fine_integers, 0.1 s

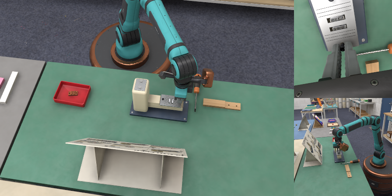R 726 363 100, 0 0 -100, -100 1 0, 8. Camera 1518 351 1295, -54 -9 -83, -14 99 -2
72571,36283,9998,22026,-22339,26,806

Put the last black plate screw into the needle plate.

72630,36246,9785,22039,-22350,26,706
